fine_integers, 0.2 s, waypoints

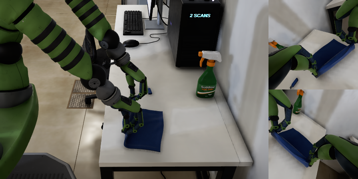R 556 -72 814, -5 0 -100, 100 5 -5, 0, tips 14 32 146, 25 44 143, 6 47 143. L 578 107 815, -5 1 -100, -95 30 5, 0, tips 15 -33 147, 23 -48 143, 6 -48 142. Camera 573 -765 1493, 1 81 -59, 100 -1 0
55600,-7196,81422,-21366,-22545,598,0,1352,3212,14601,2456,4440,14280,562,4739,14331,57841,10749,81516,18457,-25029,-633,49,1480,-3251,14655,2277,-4783,14343,565,-4818,14244

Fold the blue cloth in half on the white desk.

56125,-7273,81268,-21371,-22554,590,0,1705,6156,14174,1936,3035,13554,541,3753,13902,58355,10680,81360,18433,-25053,-632,0,1719,-6157,14220,1914,-3158,13553,538,-4136,13876
